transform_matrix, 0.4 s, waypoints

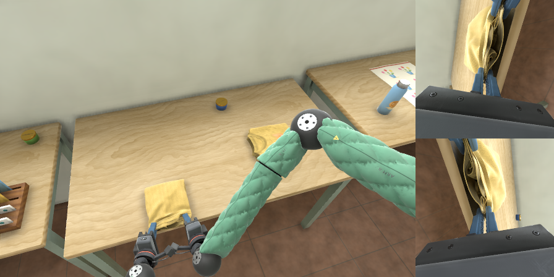R 683 216 828, 89 -1 -45, 45 -8 89, 7. L 704 336 828, 81 -39 -44, -45 7 -89, 7. Base. Camera 327 299 1725, 58 -28 -77, -44 -90 0
right matrix: 0.048 0.448 0.893 0.683 0.997 -0.081 -0.013 0.216 0.066 0.890 -0.450 0.828; gripper: 0.007
left matrix: -0.376 -0.449 0.811 0.704 -0.920 0.074 -0.385 0.336 0.113 -0.890 -0.441 0.828; gripper: 0.007
base: 0.000 0.000 0.000

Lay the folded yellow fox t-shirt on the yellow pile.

right matrix: 0.087 0.774 0.627 0.735 0.990 -0.137 0.032 0.208 0.111 0.618 -0.778 0.944; gripper: 0.006
left matrix: -0.316 -0.772 0.552 0.756 -0.930 0.137 -0.341 0.328 0.188 -0.621 -0.761 0.945
